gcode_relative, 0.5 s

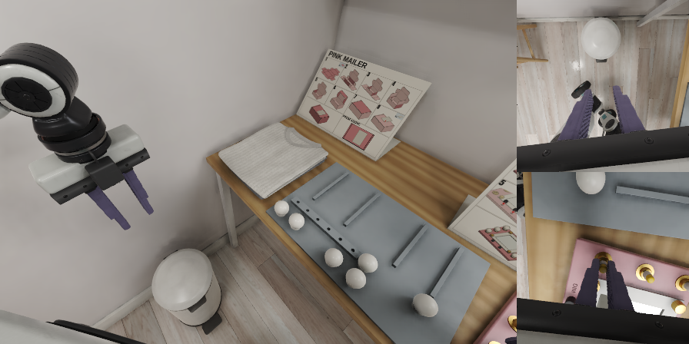R 300 -436 61, 0 1 -100, 79 -62 0, 13. L 319 302 224, 0 0 -100, 86 -51 0, 36. Base. Camera 148 19 587, 67 16 -73, 23 -97 0

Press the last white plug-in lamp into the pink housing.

T1 G91 G1 X0.0 Y-0.6 Z-8.7 A0.0 B0.0 C0.0 S0.4
